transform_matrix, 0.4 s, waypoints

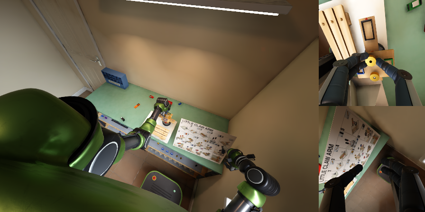R 400 -241 1151, 26 -1 -97, -75 -63 -19, 41, tips 0 -30 145, 12 28 147, -12 29 147. L 630 252 946, -11 2 -99, 96 -27 -11, 15, tips 0 16 145, 12 -15 146, -12 -17 147. Base. Camera 100 35 1824, 54 28 -79, 46 -89 0
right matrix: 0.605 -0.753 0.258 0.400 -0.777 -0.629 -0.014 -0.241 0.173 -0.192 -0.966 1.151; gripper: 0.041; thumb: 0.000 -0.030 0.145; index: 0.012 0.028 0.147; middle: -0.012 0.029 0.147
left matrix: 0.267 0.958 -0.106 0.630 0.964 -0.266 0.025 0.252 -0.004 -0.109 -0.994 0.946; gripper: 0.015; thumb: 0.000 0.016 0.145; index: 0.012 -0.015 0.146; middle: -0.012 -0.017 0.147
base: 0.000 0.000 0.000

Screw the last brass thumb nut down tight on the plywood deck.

right matrix: 0.605 -0.753 0.258 0.400 -0.777 -0.630 -0.015 -0.241 0.174 -0.191 -0.966 1.151; gripper: 0.042; thumb: 0.000 -0.029 0.145; index: 0.012 0.029 0.147
left matrix: 0.880 0.473 -0.053 0.628 0.476 -0.875 0.093 0.250 -0.003 -0.107 -0.994 0.946; gripper: 0.000; thumb: 0.000 0.002 0.139; index: 0.012 -0.004 0.142; middle: -0.012 -0.004 0.142
